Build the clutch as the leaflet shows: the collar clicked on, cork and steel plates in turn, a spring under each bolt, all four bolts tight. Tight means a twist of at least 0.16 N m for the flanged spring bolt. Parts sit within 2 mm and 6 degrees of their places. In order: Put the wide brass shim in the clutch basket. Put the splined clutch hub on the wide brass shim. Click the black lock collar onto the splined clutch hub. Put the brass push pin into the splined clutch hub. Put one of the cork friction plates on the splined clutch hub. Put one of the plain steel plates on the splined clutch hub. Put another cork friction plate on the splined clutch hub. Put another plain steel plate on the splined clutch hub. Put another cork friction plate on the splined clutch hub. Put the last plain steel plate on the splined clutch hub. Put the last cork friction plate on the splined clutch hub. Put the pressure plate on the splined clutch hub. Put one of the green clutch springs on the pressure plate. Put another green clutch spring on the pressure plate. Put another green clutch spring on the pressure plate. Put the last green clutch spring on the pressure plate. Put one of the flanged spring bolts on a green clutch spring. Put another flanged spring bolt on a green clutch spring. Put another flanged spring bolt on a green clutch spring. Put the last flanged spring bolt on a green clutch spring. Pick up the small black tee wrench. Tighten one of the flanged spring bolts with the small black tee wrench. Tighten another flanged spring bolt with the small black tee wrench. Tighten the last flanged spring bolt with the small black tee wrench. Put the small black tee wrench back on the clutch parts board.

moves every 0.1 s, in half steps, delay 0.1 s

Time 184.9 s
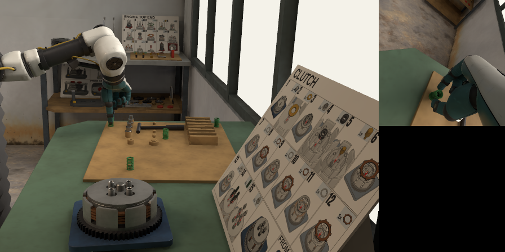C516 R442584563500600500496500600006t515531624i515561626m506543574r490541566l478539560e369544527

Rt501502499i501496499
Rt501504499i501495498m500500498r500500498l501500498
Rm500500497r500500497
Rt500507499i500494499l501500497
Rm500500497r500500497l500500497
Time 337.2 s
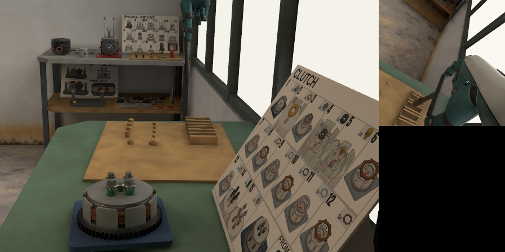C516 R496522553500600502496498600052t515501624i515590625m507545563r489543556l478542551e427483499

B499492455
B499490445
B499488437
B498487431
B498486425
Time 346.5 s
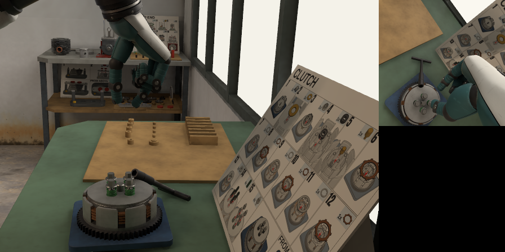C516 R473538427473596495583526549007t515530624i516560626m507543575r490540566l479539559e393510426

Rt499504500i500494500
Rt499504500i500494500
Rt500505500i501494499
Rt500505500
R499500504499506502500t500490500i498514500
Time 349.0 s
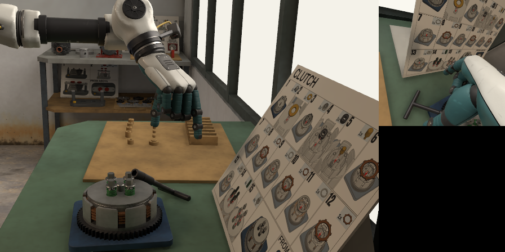C516 R492557453500600500577500437063t515494624i515601625m507543575r490540566l479539559e392507459

hold
R498504503e503506500
R499520502e503520500
R497538500e503536500
R497550500e503544500
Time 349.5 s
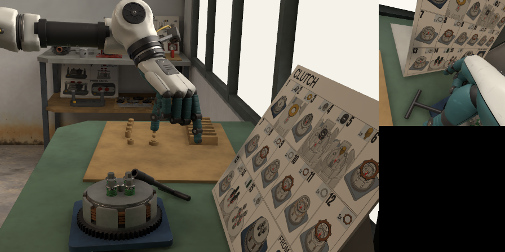C516 R492561453500600500578500437063t515494624i515601625m507543575r490540566l479539559e392511459

R497548500e503544500
R499540502e503542500
R499534502e502542501
R498534503e502544501
R496536502e502546501
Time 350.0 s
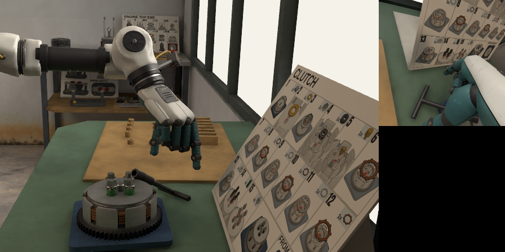C516 R492574453500600500578500437063t515494624i515601625m507543575r490540566l479539559e392522459

R496534502e502544501
R499530502e503542502
R499524502e503544502
R499514502e503540502
hold
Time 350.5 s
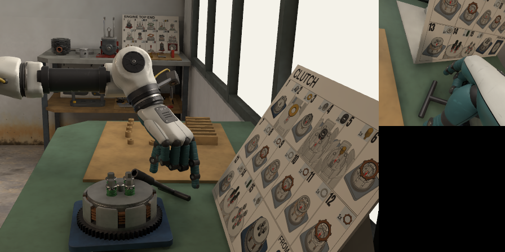C516 R492582453500600500578500437063t515494624i515601625m507543575r490540566l479539559e392534460

hold
hold
hold
hold
R497512500498502499500
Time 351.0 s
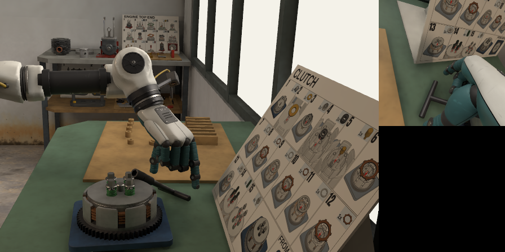C516 R492582453500600500578500437063t515494624i515601625m507543575r490540566l479539559e392534460

R497524500
R496528502498500499500
R499520502498500499500
R499514502
R499510502
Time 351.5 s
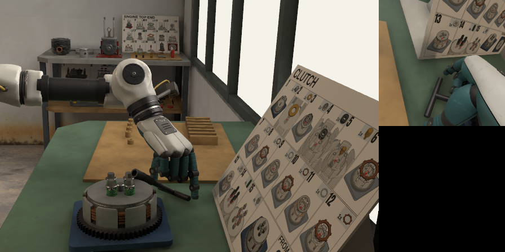C516 R492587453501600499577499436063t515494624i515601625m507543575r490540566l479539559e392535460

R497510500
R497510500
R497506500
hold
hold
Rt500507500i500494500
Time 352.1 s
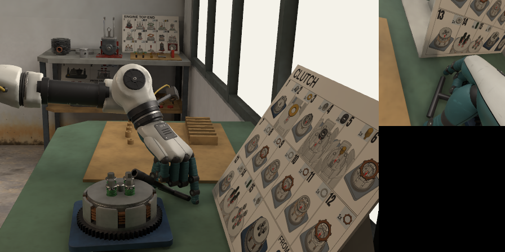C516 R492589453501600499577499436064t515493624i515601625m507543575r490540566l479539559e393534459

hold
Ri500494500
Rt500508501i500494500
Rt500508500i500494500
Ri500494500
Rt501508500i500498500
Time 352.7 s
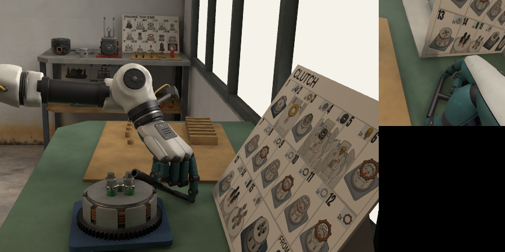C516 R492589453500600499577499436053t514500624i515592625m507543575r490540566l479539559e393534459

Rt501506501i501495501m500500499r500500499
Rt501509501i501491501m500500497r500500497l500500498
Rl501500497
Rt500511501i500491500m500500497r500500497
Rm500500497r500500497l501501497
Rm500500497
Rm500500497r500500497l500500498
Rm500500497r499500497l500500498
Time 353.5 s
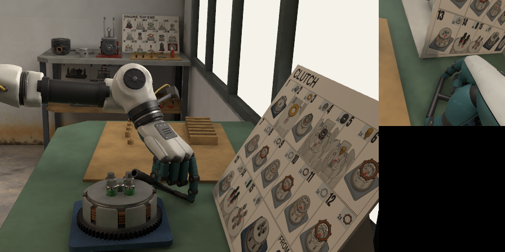C516 R492589453501600499577499436053t514499624i515590625m507543569r491540561l479540555e393534459

hold
Rm500500497r499501498
R499494504498500499500m500501498l500501499
R504478511
R509460515497498498500
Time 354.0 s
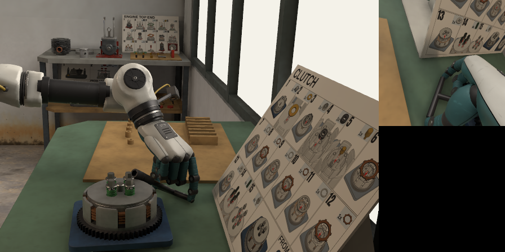C516 R493588453501600499577499436052t514500624i515590625m507544565r490541558l479540553e393534460

R510446516m500500499r500501499l500501499
R506442515
R506440512
R502440507
R499440502
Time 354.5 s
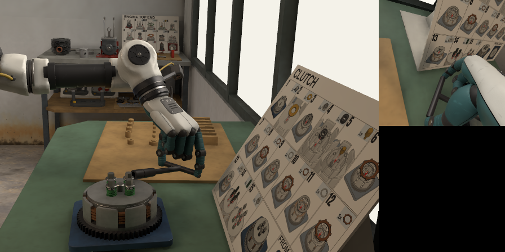C516 R495574456502600498577497437052t515500624i515590625m507544564r490542557l478541552e395530462

R492442497
R489442494
R487444490
R484444485
R482448481
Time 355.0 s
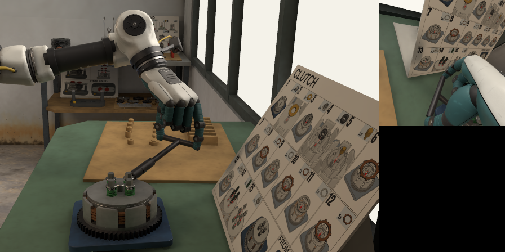C516 R493561454502600498577497437052t515500624i515590625m507544564r490542557l478541552e395531463

R479450478
R476452476
R474454474
R474460474
R476468473
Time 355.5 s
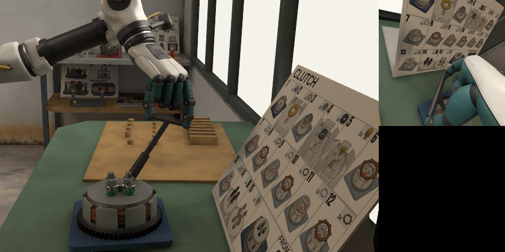C516 R487550447502600498578497437052t515500624i515590625m507544564r490542557l478541552e393533461

R481476479
hold
hold
hold
hold
